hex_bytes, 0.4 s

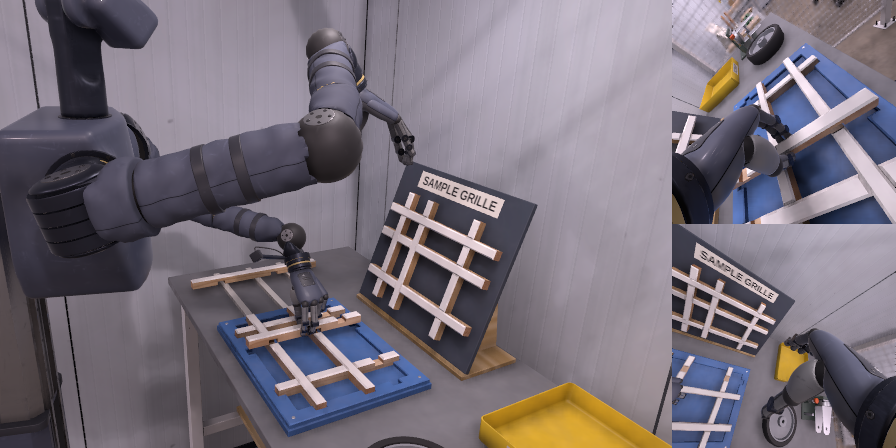R 83 220 1036, 0 100 0, 97 0 26, 96, tips 15 -12 123, 21 106 124, 4 106 125, -13 107 122, -28 104 102. L -55 671 1174, 1 100 -1, -48 1 88, 17, tips 15 -30 124, 24 -62 126, 6 -62 125, -10 -43 56, -22 -41 51. Camera 712, 1 33 95, 100 -3 0

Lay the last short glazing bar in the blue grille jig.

8008008008008008000008008008008008008008008008008008008008008008007FF7FF8BC800800800FA2800800800800800800800800800800800800800800800
